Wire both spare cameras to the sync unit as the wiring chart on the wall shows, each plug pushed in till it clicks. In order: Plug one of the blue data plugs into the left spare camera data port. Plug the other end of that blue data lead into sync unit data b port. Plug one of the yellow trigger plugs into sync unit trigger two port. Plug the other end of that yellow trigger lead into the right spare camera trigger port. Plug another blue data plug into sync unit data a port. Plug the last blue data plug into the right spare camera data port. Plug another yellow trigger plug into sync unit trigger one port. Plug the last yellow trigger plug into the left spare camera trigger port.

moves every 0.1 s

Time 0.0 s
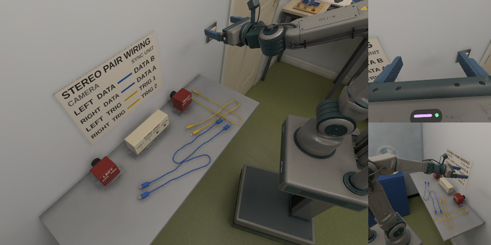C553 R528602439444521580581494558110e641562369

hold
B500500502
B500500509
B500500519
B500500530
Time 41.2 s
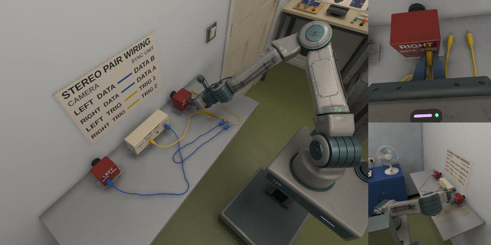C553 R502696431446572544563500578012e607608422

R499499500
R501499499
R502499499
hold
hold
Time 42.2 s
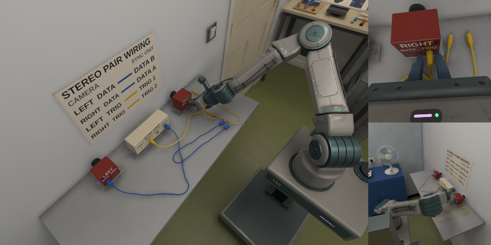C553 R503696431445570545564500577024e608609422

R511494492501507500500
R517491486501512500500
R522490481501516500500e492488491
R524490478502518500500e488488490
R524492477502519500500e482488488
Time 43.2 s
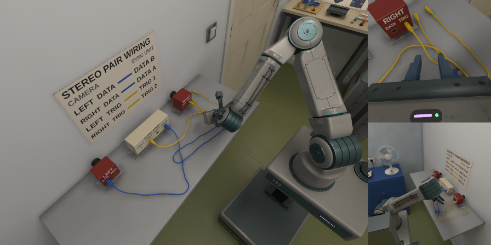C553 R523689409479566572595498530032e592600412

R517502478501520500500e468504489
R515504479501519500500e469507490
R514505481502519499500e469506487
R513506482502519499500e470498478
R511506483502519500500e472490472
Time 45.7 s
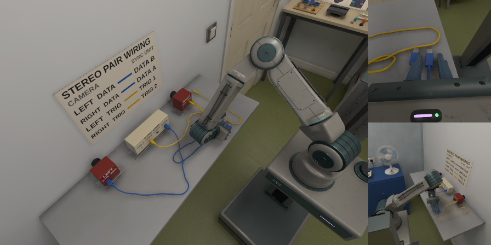C553 R544705401557559557570500429028e563607401

R501506501
R500503500
hold
R500500500
R500500500500500501472
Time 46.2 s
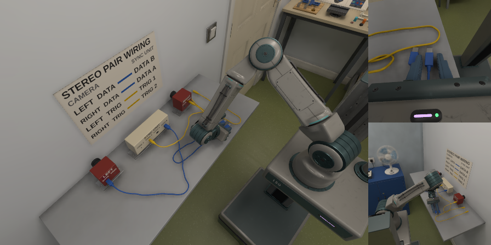C553 R544706401557560557571500429025e562608401

hold
hold
hold
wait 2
R499494499500496500500
R498488499500492500500
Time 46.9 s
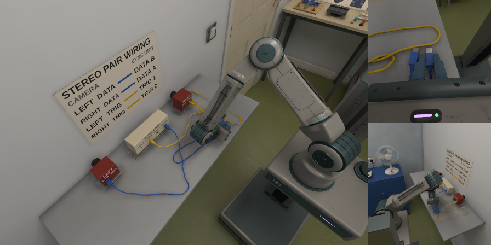C553 R544705401555560558572501431015e563607401

R494483497500487500500e507486494
R489481496500483499500e507484492
R484481494500481499500e504484489
R479482492500481500500e503485488
R474485491500481500500e501488488
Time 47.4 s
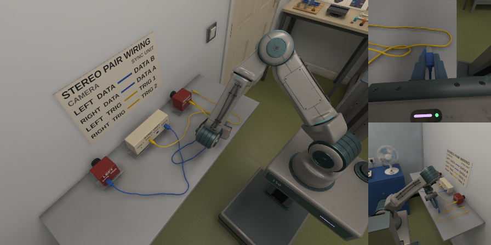C553 R537696398535560572590500456015e565599395

R471487490500481500500e498492489
R467489488500481500500e496494490
R465491487500480500500e495496491
R463493486500480501500e495499492
R461494487500481501500e494500493
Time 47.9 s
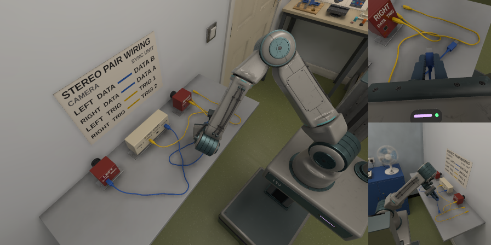C553 R518690393507560580600500491015e563596390

R460496487499481500500e493502494
R460498486499481500500e493503496
R460500486500481501500e493505497
R460500487500480501500e493505498
R461502489500480500500e495505500
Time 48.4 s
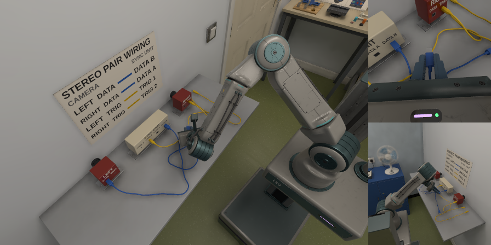C553 R496689386479560577596500527015e559599388

R463503490500481500500e496506502
R466505490499481500500e497506504
R468505492499480501500e499505506
R472507495500480501500e502505508
R476508497500481500500e503506510
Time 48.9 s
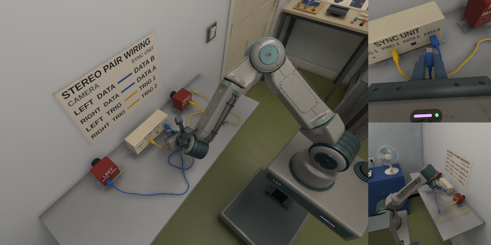C553 R477692382453561564580500560015e557602390

R481507498499483500500e505505511
R487506500499486500500e506503511
R493505501500489501500e506503510
R496504501500492501500
R498503501500495500500
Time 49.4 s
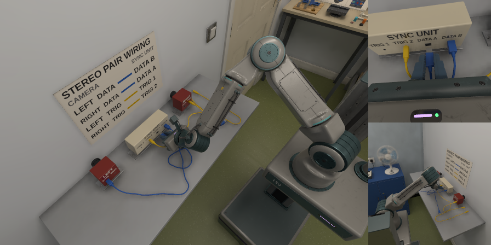C553 R471695382438560550563500577015e560604395

R499502501
R500501501499499500500
hold
R500499500500500500500
hold
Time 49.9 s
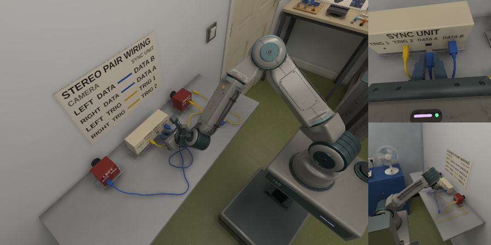C553 R470695382437561548561501579015e561604396

hold
hold
hold
hold
R497500502
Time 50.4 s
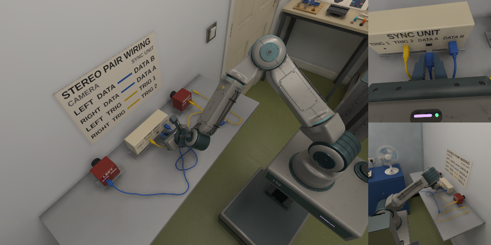C553 R470695382437561549562500579015e560604396

R494501504
R494501504500499500500
R495500503
R495499504
R494500504
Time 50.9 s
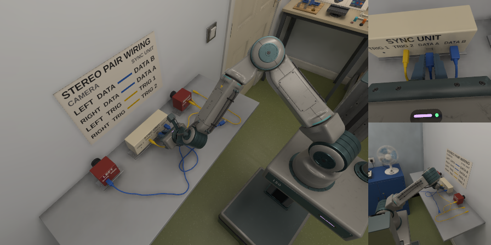C553 R468696384437561548561500579015e560605396

R492499506
R490499507
R489499507e498506503
R488499508
R488499508
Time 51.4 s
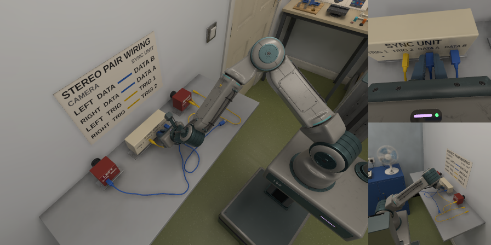C553 R466696386438562548561500579015e560606396

hold
R494499503
R497499502
R499499501
R501499499
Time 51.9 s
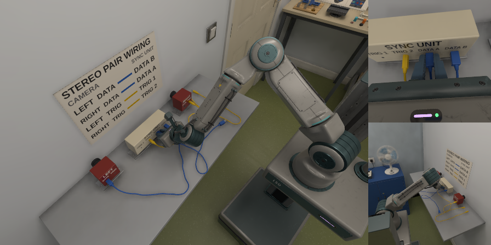C553 R466696386438562548561500579015e560605396

hold
R501499499
hold
hold
R501499499500500500511
hold
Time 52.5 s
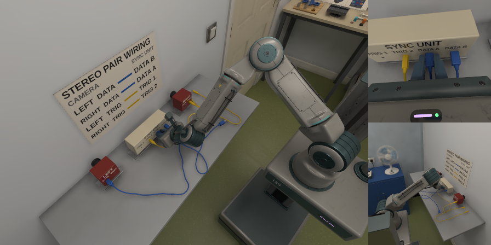C553 R466696386437561548561500579026e560605396

hold
hold
R502498500500503500500
R504492499500507500500
R507487498500511500500
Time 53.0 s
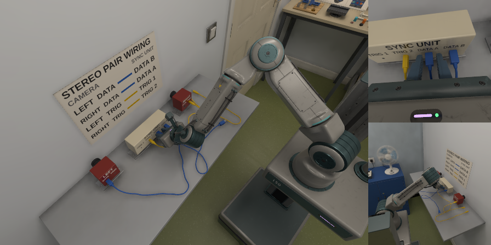C553 R467694385439561551565500576026e559604395

R512485499500515500500e496493489
R518485501500518500500e497493489
R522488502500518500500e498493488
R525491503501518499506e499493490
R528493504501518499500e499494492
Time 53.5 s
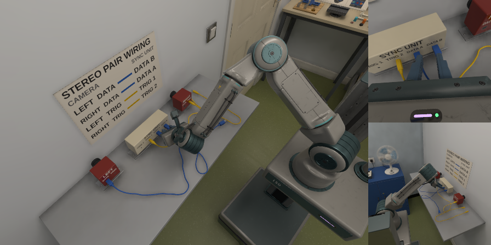C553 R477687385458561568585500552032e558600389

R530496505500518500500e500495494
R532498507500518500500e501496496
R534500508500518500500e501497497
R535502508500519499500e501498499
R535504509500519499500e501500501
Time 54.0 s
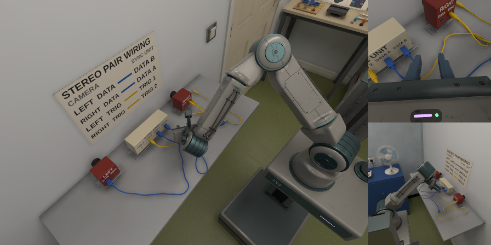C553 R495686388483561578598500521032e559597387

R535505510501518500500e502500502
R536506510501518500500e502501503
R535508509500518499500e501502505
R533509510500518499500e501503506
R532509510500518500500e501504507
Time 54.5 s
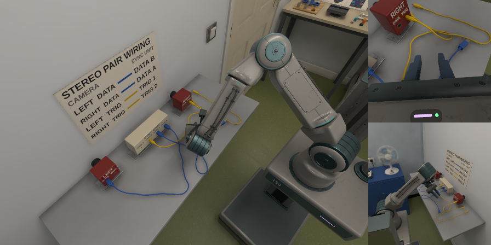C553 R514690393510560579599500487032e560598389

R530510509500518500500e501506508
R527510508500518500500e500507508
R523510508500518500500e499508508
R520510507500519499500e498509508
R516510506500517499500e497510507
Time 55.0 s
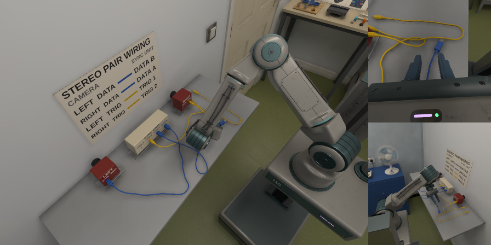C553 R528695397536560571589500454032e560602394

R511509505500515500500e497510507
R507506503500512500500e498508506
R504504502500508500500
R501502501500505500500
hold
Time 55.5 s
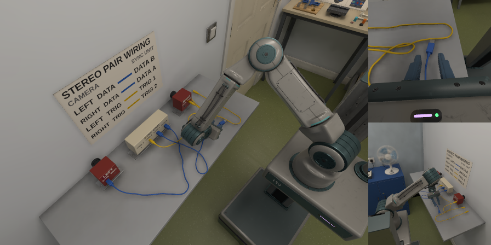C553 R532698399550560563578500438032e559605396

R500500500
hold
hold
R505502507500498500500
R510505514500496500500
R514509518500495501500
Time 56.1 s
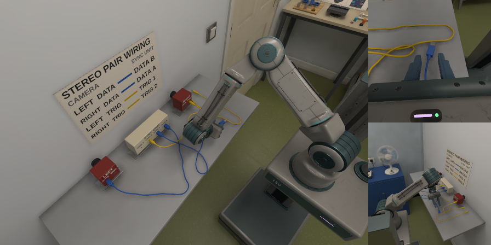C553 R534699402548560564580500440032e561605397

R514511519499495501500e512500512
R511512515499496500500e509504512
R507512510
R503510505500499500500
R501506502
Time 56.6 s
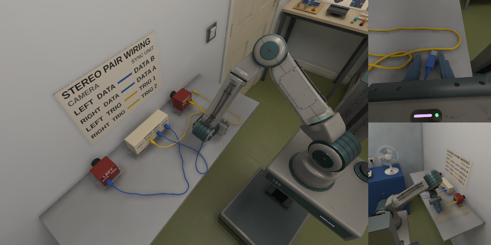C553 R539705408544561566583500444032e565606402

R500503500
hold
hold
R500500500500500500468
hold
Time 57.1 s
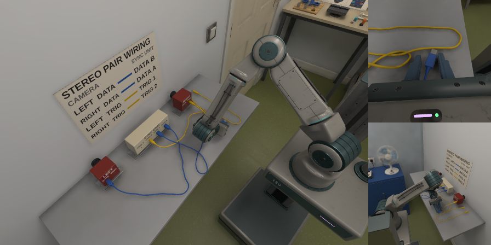C553 R539706408544561566583500445030e564607402

hold
R500500500
hold
hold
R498491501500496500500
R495483501500492500500
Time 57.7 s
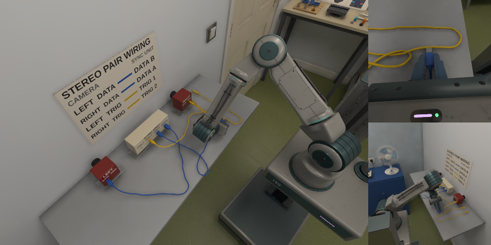C553 R539705409542561567585500447015e565605401

R490479502500487500500e511483494
R485479503500484500500e512483494
R482482504500482500500e511485494
R480486504500482500500
R478489505501482500500
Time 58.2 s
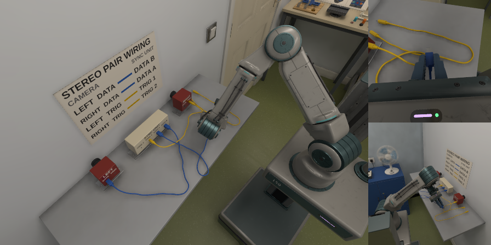C553 R531695410521561576596500474015e571596398

R478491505500482500500
R479493505500481500500e511492500
R479494505500481501500e511494503
R479496505500482501500e511495503
R479497505500482500500e511495503
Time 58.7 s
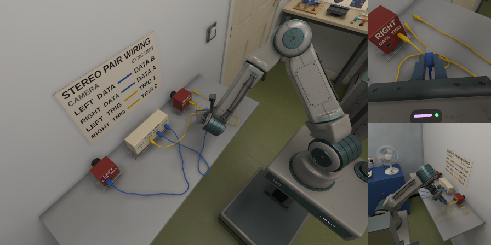C553 R520691413496561579600500505015e576593397

R480498505500482500500e511496503
R482499505500482500500e512496505
R483501505500481500500e513498506
R483502505500481500500e513499507
R485502505499482501500e514500509
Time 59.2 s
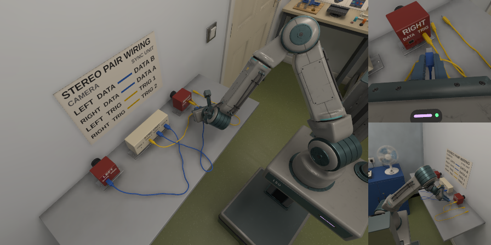C553 R509691417468561572591499542015e582591400

R486503505499482501500e515501510
R487504505500482500500e515503511
R489505504500482500500
R492505503500484500500
R494505503500486500500
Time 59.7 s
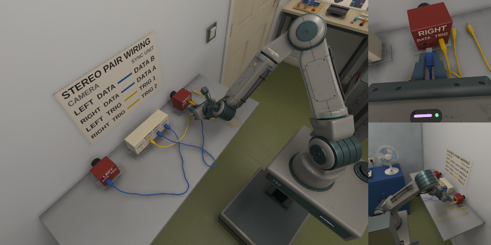C553 R502694420446561558573499569015e590593405

R496504502500489500500
R498503501500493500500
R499502501500496500500
R499501501500497500500
hold
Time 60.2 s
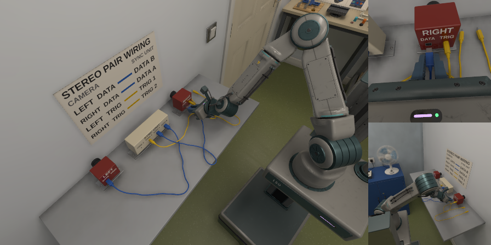C553 R501695420439561550563499578015e593594408

R500500500
hold
hold
R497500502
R494500504499499501500
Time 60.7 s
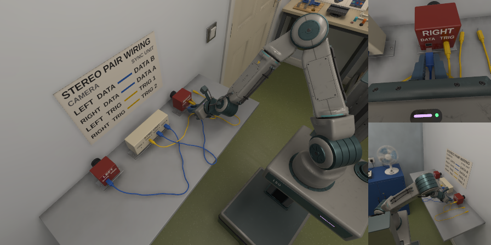C553 R500695421439561550563499578015e593594408

R493501505
R495500504
R495500503
R494499504
R492499506
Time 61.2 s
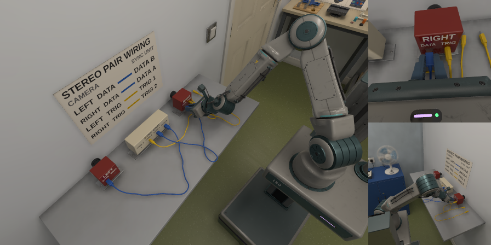C553 R498696423438562549562500578015e592595408

R490499507
R490499507e497505504
R488499508e497506505
R490499507
R492499506
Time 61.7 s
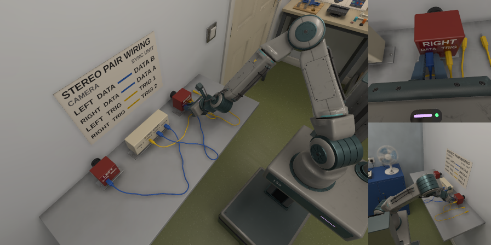C553 R496696424439563548562500578015e591596409

R494499504
R496499502
R499499501
R501499499
hold
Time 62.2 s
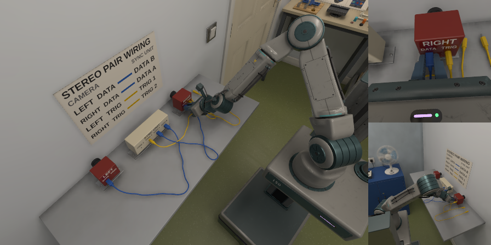C553 R496696424438562549562500578015e592596409

hold
R501499499500500500512
hold
hold
hold
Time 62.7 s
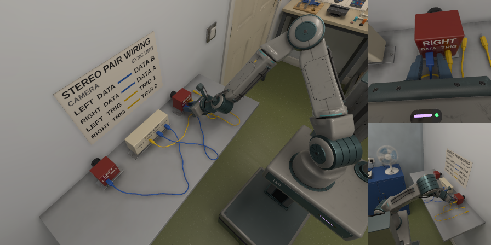C553 R496695424438561549562500578027e592596409

R501498500
R505489497500499500500
R510479495500498500500
R518470499500496500500
R523468507500494500500e537472480
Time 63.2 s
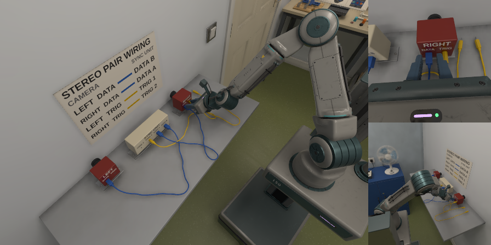C553 R501687423436561547559500580027e599588403

R523483521500493499500e537488496
R519501533500493499500
R512517538500493500500
R507525537500493500500e525538539
R503527531500494500500e523545540
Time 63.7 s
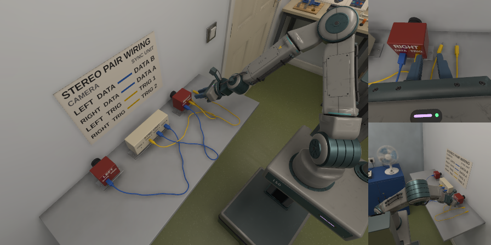C553 R510689438431562538548500587027e615593411

R500526525500495501500e518543534
R498520515501495501500e511534524
R497514508501497500500e507525516
R498507503e504514508
hold
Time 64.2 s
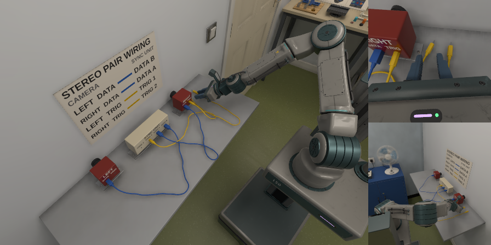C553 R510698446429562534542499591027e622609423

hold
R500500499500499500500
hold
hold
R493502503
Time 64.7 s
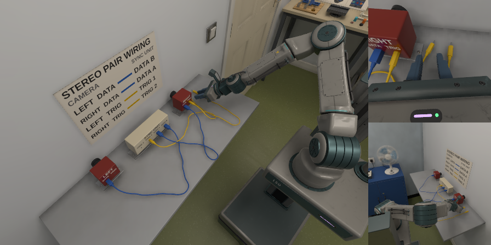C553 R509699446429562533542499591027e622610423

R486504506
R480507508500501500500
R479509509
R484510507
R489509505
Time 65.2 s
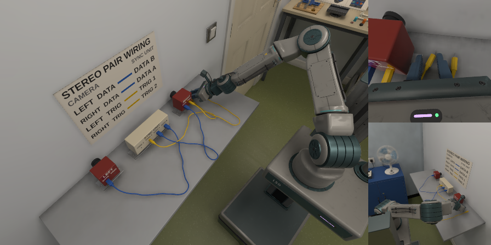C553 R500703450429562534542499591027e613614425

R495507503
R498506501
R500504503
R501502503e504507504
R501503502e505507504
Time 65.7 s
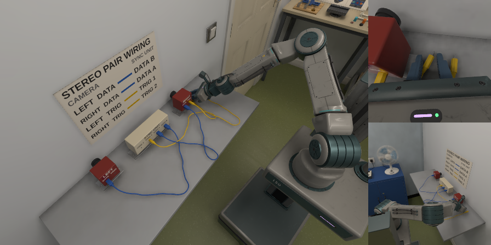C553 R499706452429562534542499591027e612618427

R501503501e504508504
R500502500
hold
hold
R500501500500500500473
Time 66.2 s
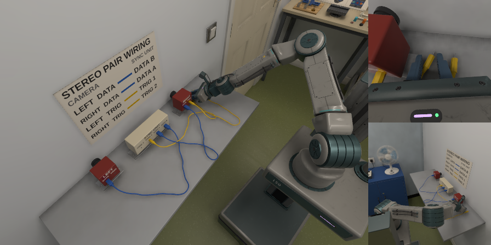C553 R499706452429561534542499591027e613620428

hold
hold
hold
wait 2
R506495497
R512488494500501500500
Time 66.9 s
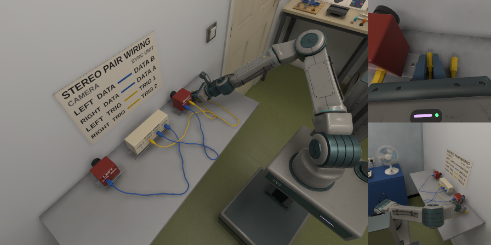C553 R500706452429562534542499591012e614619428

R518481490500502500500
R521477485500503500500
R523472477500504499500e515464480
R523468470499504499500e507452469
R516469462499504500500e501453467
